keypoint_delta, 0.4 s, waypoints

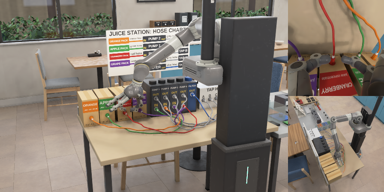R -112 625 1776, -32 94 7, -85 -26 -46, 27, tips 0 -26 157, 30 124 157, 0 24 160, -30 124 157. Base. Camera 1508, -1 29 96, 100 2 0

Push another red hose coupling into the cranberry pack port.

R521447450538509513482499479t500484509i500500500m500517509r500500500 B500500500
